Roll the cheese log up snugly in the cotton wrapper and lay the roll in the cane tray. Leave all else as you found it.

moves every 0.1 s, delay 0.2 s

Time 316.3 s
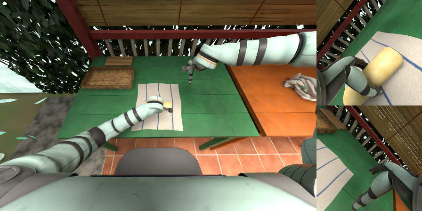C560 R541601356499600500501500600081t513490603i518589604m503589605e602531297 L500647335500600500498500400055t514496604i518428606m504428606e434612277 E500555

L499494500t500508500i500492500m500492500
L500489500t499511500i500488500m500489500
L500483499t499508500
L499478499
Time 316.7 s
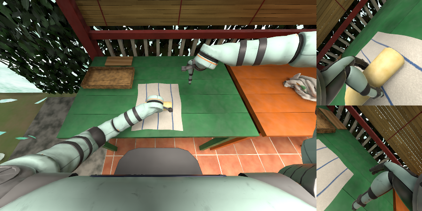C560 R541601356499600500501500600081t513490603i518589604m503589605e602532297 L500645336500600500498500400066t514501605i518422606m504422606e434612277 E500555

L499476499e503496506
L500477499e500493510
L499481499e499493511
L499486499e499494509
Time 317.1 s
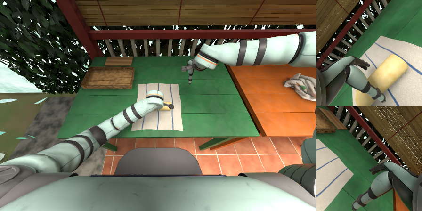C560 R541601356499600500501500600081t513490603i518589604m503589605e602532297 L501636336500600500498500400079t513507604i518415605m504415606e435611278 E500555

L499492499
hold
hold
R499501495500497500500t500502501i500498501m500497500 L496497496500504500500t500497500m499502500
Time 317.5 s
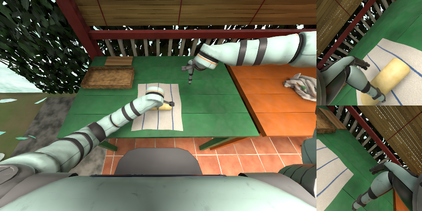C560 R541601356499600500501500600081t513490603i518589604m503589605e602531297 L500632335500600500498500400079t513507604i518415606m504415606e435609281 E500555

R498503490500493500500t500508501i500492501m500492500 L492494493500508500500t500492500i499506500m499507500
R496505485500489500500t500511501i500489501m500488500 L487492490500512500500t500488500i499510500m500511500
R495507481500485500500t500513500i500488500m500488500 L483491487500515500500t500489500i500510500m500511500
R496508480500484500500t500511500i500489500m500488500 L481491485499516500500t500489500i500509500m500512500
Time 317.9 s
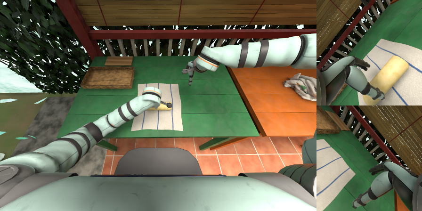C560 R541603353500600500493500600076t513495604i518583606m503584605e603532296 L498630334500600500490500401069t513501605i518419606m503420606e432609281 E500555

R496508480500484500500t500512500i500489500m500488500 L481491485499517500500t500490500i500510500m500510500
R496508481500484500500t500505500i500498500m500499500 L484494485500517500500t500496500i500509500m500505500e467489497
R496508481500484500500t501516498i500491499m500496499 L486499485500517500500t500497500i500502500m500504500
R496509480500485500500t500503500i500496500m500496500 L488502486499517500500t500501499i500501499m500501499
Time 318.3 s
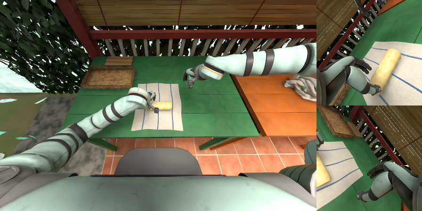C560 R539607345500600500469500595047t513509605i518569606m503569605e608534293 L490627328500600500466500406043t513488605i517432606m503433606e418606279 E500555

R495509480500485501500t500502500i500496500 L488503486499516500500t500496499i500504499m500503499
R496508480500484501500t500501500i500498500m500499500 L488503486499516500500t500499500i500503500m500501500
R496508480500484500500t501515497i500490498m500496499 L488503486500517499500t500496500i500503500m500502500
R496509480500484500500t500499500i500499500m500498500 L488504486500517499500t500500501i500499500m500499500
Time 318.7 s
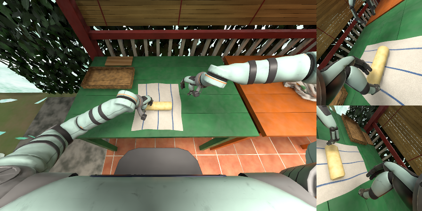C560 R537611337499600500448500585037t513515604i518564605m503566605e611536290 L485628322499600500443500418037t513486604i518436605m503436605e406602277 E500555

R496510480499484500500i500503501 L488504485499517500500i500499500m500499500
R495510480499484500500i500505501 L488503486499516500500t500501500
R495511479500485500500 L489503486500516500500
R496513477500485500500 L489503486500517500500
